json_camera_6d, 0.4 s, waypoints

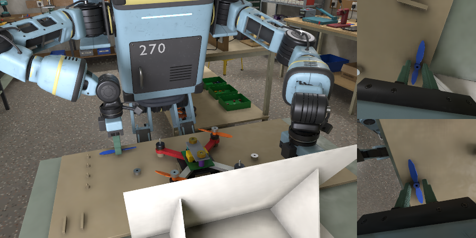R -198 93 938, 4 89 46, 26 43 -86, 29. L 309 160 761, 4 89 45, 26 43 -87, 28. Base. Camera 525, -4 -89 -45
{"right": {"position": [-0.198, 0.093, 0.938], "rotation": [0.964, -0.154, 0.216, 0.262, 0.431, -0.864], "gripper": 0.029}, "left": {"position": [0.309, 0.160, 0.761], "rotation": [0.965, -0.151, 0.214, 0.259, 0.426, -0.867], "gripper": 0.028}, "base": [0.000, 0.000, 0.000]}

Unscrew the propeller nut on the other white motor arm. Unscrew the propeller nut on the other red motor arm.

{"right": {"position": [-0.197, 0.041, 0.909], "rotation": [0.976, -0.133, 0.170, 0.212, 0.437, -0.874], "gripper": 0.033}, "left": {"position": [0.299, 0.100, 0.736], "rotation": [0.981, -0.124, 0.151, 0.190, 0.441, -0.877], "gripper": 0.033}, "base": [0.000, 0.000, 0.000]}
